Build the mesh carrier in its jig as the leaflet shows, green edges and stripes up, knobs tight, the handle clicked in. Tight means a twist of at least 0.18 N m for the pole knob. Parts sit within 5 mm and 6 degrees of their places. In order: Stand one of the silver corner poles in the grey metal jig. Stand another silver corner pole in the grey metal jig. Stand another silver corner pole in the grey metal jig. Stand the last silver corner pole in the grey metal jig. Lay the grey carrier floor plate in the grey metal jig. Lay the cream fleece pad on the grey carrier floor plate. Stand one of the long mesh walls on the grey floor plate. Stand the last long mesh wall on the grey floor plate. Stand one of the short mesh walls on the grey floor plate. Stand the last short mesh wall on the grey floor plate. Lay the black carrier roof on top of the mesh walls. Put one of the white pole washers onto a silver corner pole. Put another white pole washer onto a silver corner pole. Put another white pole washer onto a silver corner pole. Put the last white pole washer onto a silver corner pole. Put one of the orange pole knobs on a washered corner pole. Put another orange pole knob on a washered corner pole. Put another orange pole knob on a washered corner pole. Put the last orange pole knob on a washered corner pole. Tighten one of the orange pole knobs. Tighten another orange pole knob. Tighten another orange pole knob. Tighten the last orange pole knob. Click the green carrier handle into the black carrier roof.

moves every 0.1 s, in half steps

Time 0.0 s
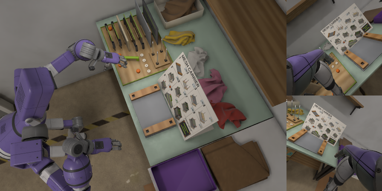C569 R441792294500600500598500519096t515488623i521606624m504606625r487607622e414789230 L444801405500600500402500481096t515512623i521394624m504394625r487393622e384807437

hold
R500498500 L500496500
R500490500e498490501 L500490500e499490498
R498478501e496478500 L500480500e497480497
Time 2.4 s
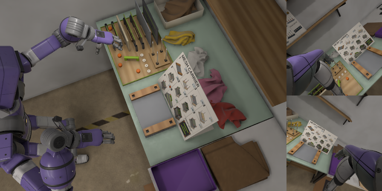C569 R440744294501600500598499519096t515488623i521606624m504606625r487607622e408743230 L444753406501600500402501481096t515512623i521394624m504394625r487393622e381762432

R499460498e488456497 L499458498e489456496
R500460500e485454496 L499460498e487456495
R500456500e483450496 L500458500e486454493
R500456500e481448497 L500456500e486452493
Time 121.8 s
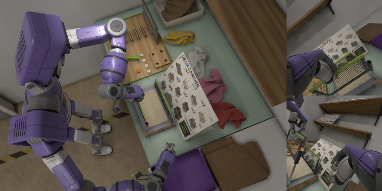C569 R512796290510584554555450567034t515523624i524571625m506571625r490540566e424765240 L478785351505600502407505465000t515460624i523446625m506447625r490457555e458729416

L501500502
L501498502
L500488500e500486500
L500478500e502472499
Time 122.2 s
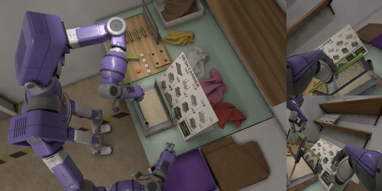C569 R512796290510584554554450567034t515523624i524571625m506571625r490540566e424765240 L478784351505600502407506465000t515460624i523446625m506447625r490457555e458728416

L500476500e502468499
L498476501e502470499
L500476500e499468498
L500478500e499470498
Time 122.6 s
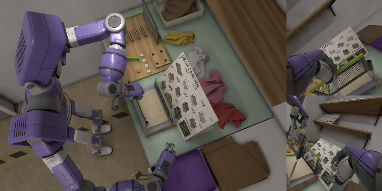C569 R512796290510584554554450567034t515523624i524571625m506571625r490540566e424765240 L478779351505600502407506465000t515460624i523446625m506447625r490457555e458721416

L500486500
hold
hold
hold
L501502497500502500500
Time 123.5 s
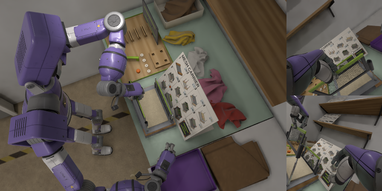C569 R512796290510584554554450567034t515523624i524571625m506571625r490540566e424765240 L478779351505600502406506467000t515460624i523446625m507447625r490457555e458720416

L499506498
L500508500
L500510500
L500512500
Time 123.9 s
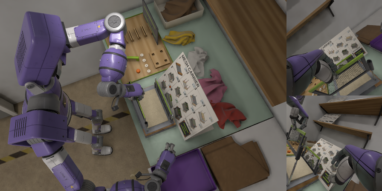C569 R512796290510584554555450567034t515523624i524571625m506571625r490540566e424765240 L478781351505600502406505467000t515460624i523446625m507447625r490457555e458721416

L500516500
L500520500
L500520500
L500514500
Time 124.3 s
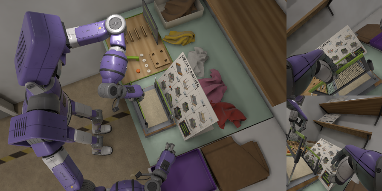C569 R512796290510584554555450567034t515523624i524571625m506571625r490540566e424765240 L478785351505600502406505467000t515460624i523446625m507447625r490457555e458724415

hold
hold
hold
L500520500
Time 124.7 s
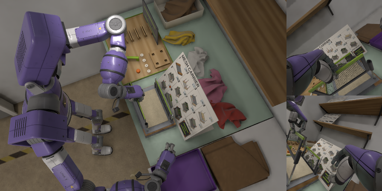C569 R512796290510584554554450567034t515523624i524571625m506571625r490540566e424765240 L478785351505600502406505467000t515460624i523446625m507447625r490457555e458724415

L498544501e500520496
L498562501e499528494
L500570500e499538492
L500578500e499546492
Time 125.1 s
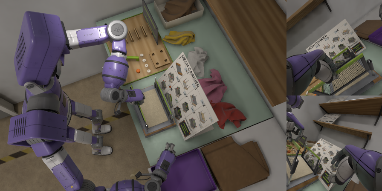C569 R512796290510584554555450567034t515523624i524571625m506571625r490540566e424765240 L478800351505600502406505467000t515460624i523446625m507447625r490457555e458730414

L498576501e498544490
L498562501
L498548501
L497536499
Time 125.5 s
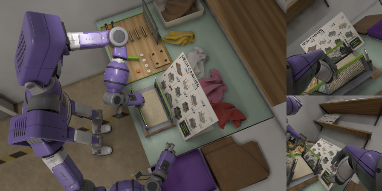C569 R512796290510584554554450567034t515523624i524571625m506571625r490540566e424765240 L477812351505600502406505467000t515460624i523446625m507447625r490457555e457739412

L500522500t503469484i497516492m498516491
L500510500t501489496i499506498m499506497
Lt500501500i500499500m500499500
L500500500t500501500i500499500m500499500
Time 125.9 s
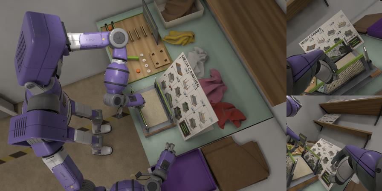C569 R512796290510584554554450567034t515523624i524571625m506571625r490540566e424765240 L477815351505600502406506467002t515462624i523445625m507445625r490457555e457741412

Lt500501500i500498500m500498500
Lt500501500i500498500m500498500
Lt500505500i500494500m500494500r500501502
Lt500511500i500489500m500489500r500501505
Li500491500r500502508
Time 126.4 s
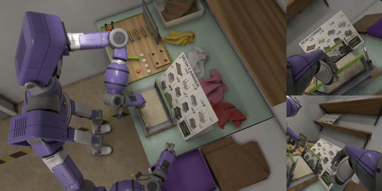C569 R512796290510584554555450567034t515523624i524571625m506571625r490540566e424765240 L477815351505600502406505467013t515467624i523439625m507439625r490458557e457741412

Li501494500r500502507
Lr500501505
Lr500501503
hold
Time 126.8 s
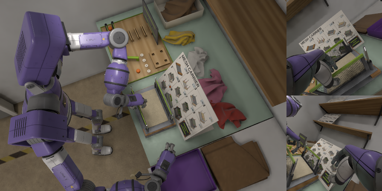C569 R512796290510584554554450567034t515523624i524571625m506571625r490540566e424765240 L477815351505600502406505467026t515474624i524433625m507433625r490460566e457741412

hold
hold
Le494518507
L499500498e480554519
Le465580524
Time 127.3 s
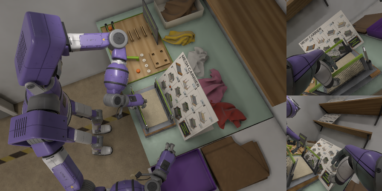C569 R512796290510584554555450567034t515523624i524571625m506571625r490540566e424765240 L477815351505600502406505467026t515474624i524433625m507433625r490460566e455746414

Le457586521
Le453586516
Le449586509
Le445580500
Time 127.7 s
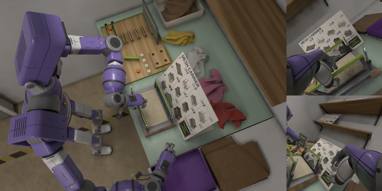C569 R512796290510584554555450567034t515523624i524571625m506571625r490540566e424765240 L477815351504600502406505467026t515474624i524433625m507433625r490460566e445764417

Le442576492
Le442570486
L500502500e438570479
Le436564473
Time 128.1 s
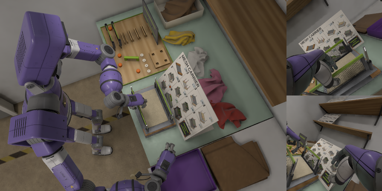C569 R512796290510584554555450567034t515523624i524571625m506571625r490540566e424765240 L477815351504600502406505467026t515474624i524433625m507433625r490460566e432780414

Le433562466
Le434554459
Le431552451
Le428544444
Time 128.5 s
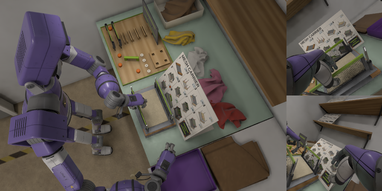C569 R512796290510584554555450567034t515523624i524571625m506571625r490540566e424765240 L477815351504600502406505467026t515474624i524433625m507433625r490460566e418792405

Le427538438
Le445524449
L500502500
L502500499
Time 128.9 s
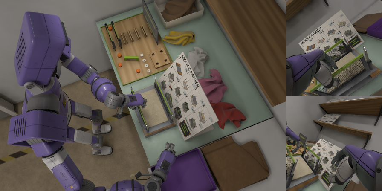C569 R512796290510584554554450567034t515523624i524571625m506571625r490540566e424765240 L477815351505600502406505467026t515474624i524433625m507433625r490460566e407798395

hold
hold
L500474500
L499446503
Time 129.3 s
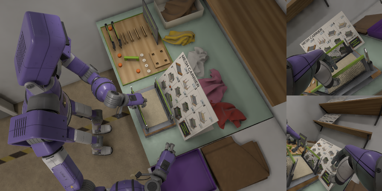C569 R512796290510584554555450567034t515523624i524571625m506571625r490540566e424765240 L477811351505600502406506467026t515474624i524433625m507433625r490460566e408797395

L496426515
L491424534
L485448565
L478478590499498503500
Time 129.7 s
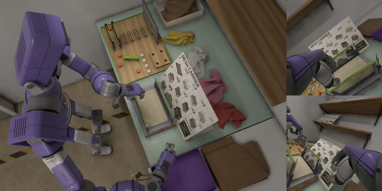C569 R512796290510584554555450567034t515523624i524571625m506571625r490540566e424765240 L475798362505600502406505467026t515474624i524433625m507433625r490460566e411796397

L474494605
L472500606e453500583
L472502601e449496583
L471502604e443490579
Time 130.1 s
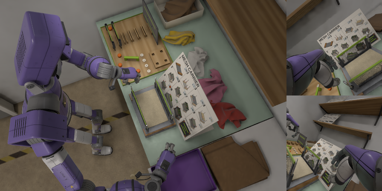C569 R512796290510584554555450567034t515523624i524571625m506571625r490540566e424765240 L469798384504600501406505466026t515474624i524433625m507433625r490460566e401796414

L470502607501498502500e434486579
L472506606499498503500e428478575
L474512607
L474514605
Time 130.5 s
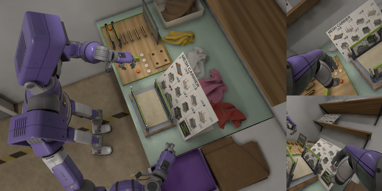C569 R512796290510584554555450567034t515523624i524571625m506571625r490540566e424765240 L463800408503600500406503466026t515474624i524433625m507433625r490460566e385792431

L470514602
L467516601501498502500
L469518599
L469522600
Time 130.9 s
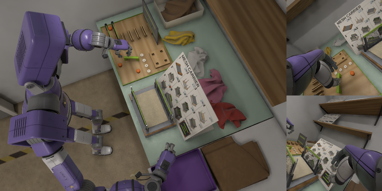C569 R512796290510584554554450567034t515523624i524571625m506571625r490540566e424765240 L456803430502600500406502465026t515474624i524433625m507433625r490460566e366783441

L467524601
L467524599
L466524602501498502500
L467522601
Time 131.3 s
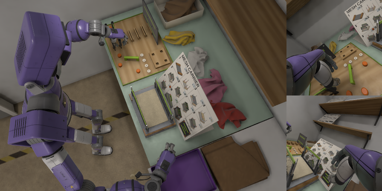C569 R512796290510584554554450567034t515523624i524571625m506571625r490540566e424765240 L448808452501600500407501465026t515474624i524433625m507433625r490460566e352776443

L470520602
L469522605
L469522600
L471522595
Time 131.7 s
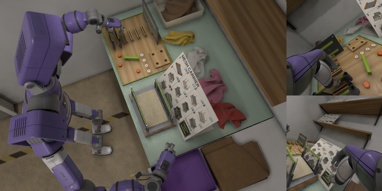C569 R512796290510584554554450567034t515523624i524571625m506571625r490540566e424765240 L442813474501600500407501464026t515474624i524433625m507433625r490460566e347770445

L478518575501498502500
L484512553
L492506527
hold
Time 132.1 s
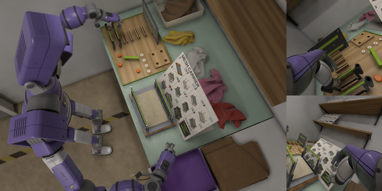C569 R512796290510584554554450567034t515523624i524571625m506571625r490540566e424765240 L439815484501600500407501464026t515474624i524433625m507433625r490460566e347768447

L499500498500500500500
hold
hold
L497518499t500497500i500502500m500503500
L497536499t500495500i500505500m500505500
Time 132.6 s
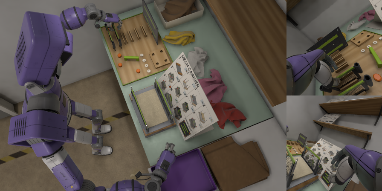C569 R512796290510584554554450567034t515523624i524571625m506571625r490540566e424765240 L439817483500600500407500464026t515474624i524433625m507433625r490460566e347768447

L497538499
L499530498t500491498i499504499m500504498r500500499
L499518498t500499500i500502500m500502500r500500501
Lt500497500i500504500m500505500
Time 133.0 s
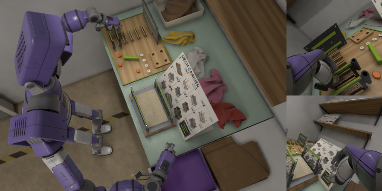C569 R512796290510584554554450567034t515523624i524571625m506571625r490540566e424765240 L438824483500600500407500464013t515466624i524438625m507439625r490460566e348770445

Lm500503501r500500501
L500500500t500497500i500504500m500505500
Lt500497500i500505500m500505500
Lt500497500m500505500
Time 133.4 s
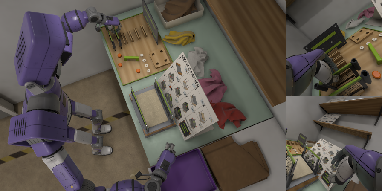C569 R512796290510584554555450567034t515523624i524571625m506571625r490540566e424765240 L438824483501600500407501464005t515464624i524444625m507445625r490460566e348770445

Lt500497500i500505500m500505500
Lt500501500i500505500m500501500
L500498500t501491497i499504498m499505497r500500499
L499492498t503474489i497511495m498512493r500500497
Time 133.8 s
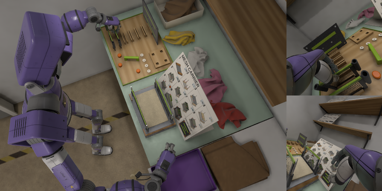C569 R512796290510584554555450567034t515523624i524571625m506571625r490540566e424765240 L438823483500600500407500464002t515464624i524447625m506447625r490460566e348770445

L499470498t506460477i495517490m498519488
L501448497500502500500t506459476i495519490m499520488r500500497
L509436485502504499500r500500497
L518432466502506499500i494519490r500500497
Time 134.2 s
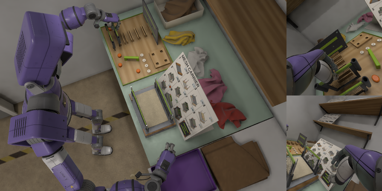C569 R512796290510584554554450567034t515523624i524571625m506571625r490540566e424765240 L439812481501600501406501466000t515461623i525448625m506447625r490460562e346767447

L534438442503512497500m499520487r500500497
L545452422503516497500r500500497
L547460417503516497500
L548460414504518494500i496521489r500499497
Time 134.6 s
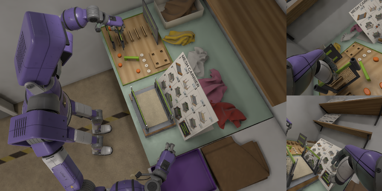C569 R512796290510584554555450567034t515523624i524571625m506571625r490540566e424765240 L448802466504600503403504475000t515461623i523447625m505448625r490460559e349766449

L549458416504518494500
L547456417503516497500
L546458415503516497500t505462477r500499499
L549462411504518494500
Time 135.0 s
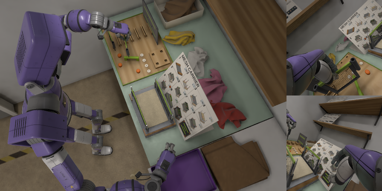C569 R512796290510584554555450567034t515523624i524571625m506571625r490540566e424765240 L459792446508599506401509489000t515461623i523447625m505448625r490459556e359765455

L550462413504518494500
L551460411502518495500r500498499
L551462411503520497500
L550466413503520497500e596486515
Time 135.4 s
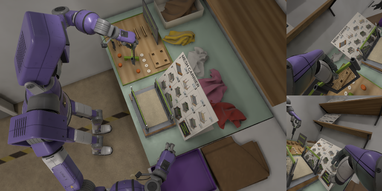C569 R512796290510584554555450567034t515523624i524571625m506571625r490540566e424765240 L470784426512599509401512504000t515461623i522447625m505448625r490457555e376759462

L549470411503524497500e600512494
L545476408501526497500e598532475
L546480404500530500500e601536461
L546482400499534503500
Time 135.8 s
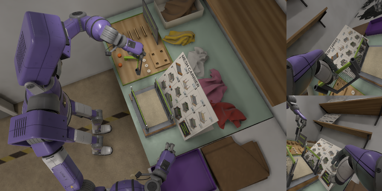C569 R512796290510584554554450567034t515523624i524571625m506571625r490540566e424765240 L481779406514599507404512524000t515461623i522447625m505448625r490456555e399764458

L542490401500536504500
L535496404500536504500
L529500407500536504500
L528502409498536505500
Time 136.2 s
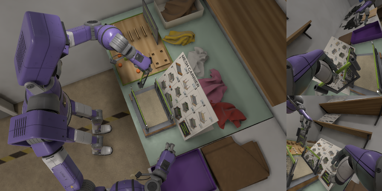C569 R512796290510584554555450567034t515523624i524571625m506571625r490540566e424765240 L488778385512599504413508549000t515461623i522447625m505448625r490456555e418769446

L529504411499536507500
L530502413499536507500
L528502409498536505500
L527502410500536504500
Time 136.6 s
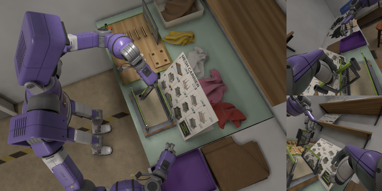C569 R512796290510584554555450567034t515523624i524571625m506571625r490540566e424765240 L494779366507600501429504571000t515461623i522447625m505448625r490456555e432769434

L527502410500536504500t504462477
L529502407498536505500
L532504408498536505500
L531506410498534505500
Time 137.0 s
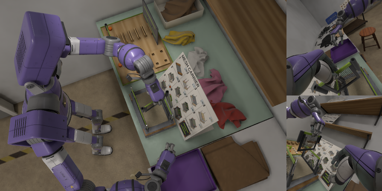C569 R512796290510584554555450567034t515523624i524571625m506571625r490540566e424765240 L501780345502600500452501588000t515460623i522447625m505448625r490456555e444765418

L524516424497526503500
L518528440496518500500
L512534458495510498500
L509538466493506499500
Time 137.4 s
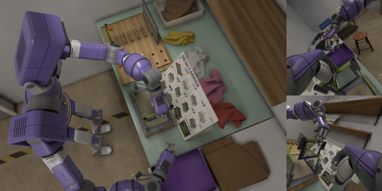C569 R512796290510584554555450567034t515523624i524571625m506571625r490540566e424765240 L504786333501600497463504593000t515460623i522447625m505448625r490456555e448764406

L508538477493502499500
L505534482494502496500
L503520492497500497500
hold
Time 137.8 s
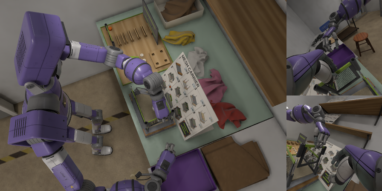C569 R512796290510584554554450567034t515523624i524571625m506571625r490540566e424765240 L505792329503600493464507593000t515460623i522447625m505448625r490456555e447767404

L500500500
Lt503462478m499520487
hold
L501506502499506498500
L503512503497510499500
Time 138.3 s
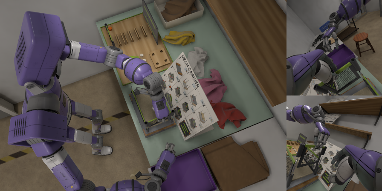C569 R512796290510584554555450567034t515523624i524571625m506571625r490540566e424765240 L505792329503600493466508594000t515461623i522447625m506448625r490456555e446767404

L503510503497508499500
hold
hold
hold
L498502501501498502500
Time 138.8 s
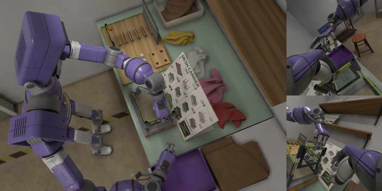C569 R512796290510584554554450567034t515523624i524571625m506571625r490540566e424765240 L506794330503600492469509595000t515461623i522447625m506448625r490456555e446768404

L498506501
L498506501
L499506503
L499508503
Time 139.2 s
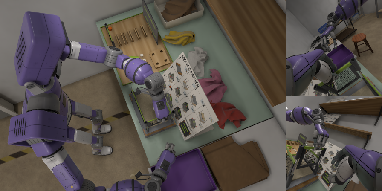C569 R512796290510584554555450567034t515523624i524571625m506571625r490540566e424765240 L505795330502600492468508594000t515461623i522447625m506448625r490456555e446768404

L500512500
L500514500
L499516498
L500520500
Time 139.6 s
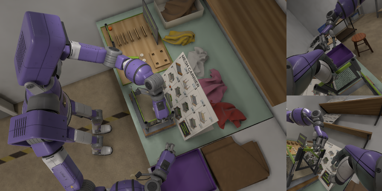C569 R512796290510584554555450567034t515523624i524571625m506571625r490540566e424765240 L505798330502600492468508594000t515461623i522447625m506448625r490456555e445769404

L500522500
L498514501
hold
L500500500
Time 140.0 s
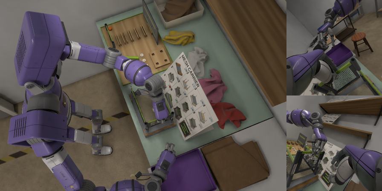C569 R512796290510584554554450567034t515523624i524571625m506571625r490540566e424765240 L505801330503600492468509594000t515461623i522447625m506448625r490456555e444770404

hold
hold
L500522500
L500544500
L499556503
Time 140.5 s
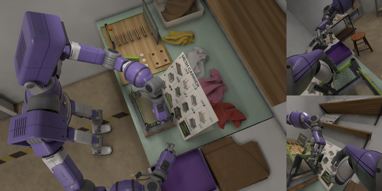C569 R512796290510584554555450567034t515523624i524571625m506571625r490540566e424765240 L505807330502600492468509594000t515461623i522447625m506448625r490456555e443772403

L501550502
L501540502
L500526500t501471486i497516493m499516491
L500512500t500489496i499506498m500506497
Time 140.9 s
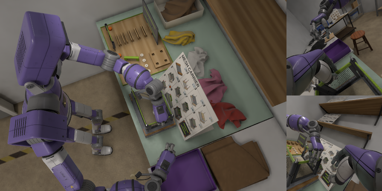C569 R512796290510584554554450567034t515523624i524571625m506571625r490540566e424765240 L505815330502600492468509594000t514461623i519447625m506447625r490456555e441775402

L500504500t500501500i501500500m500499500
L500502500t501501500i503499500
L500500500t500501500i501498500m500498500
L498496501t500501500i500498500m500498500
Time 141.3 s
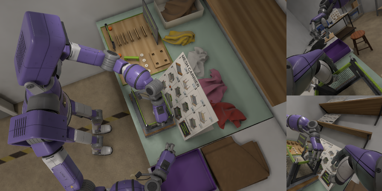C569 R512796290510584554555450567034t515523624i524571625m506571625r490540566e424765240 L505815330502600492468509594003t514463624i522445625m506445625r490456555e441775402

L500486500t500505500i500494500m500493500r500501502
L500462500t500511500i501489500m500488500r500501505
L499438503t501509501r500501505
L490430522497496503500r500501505
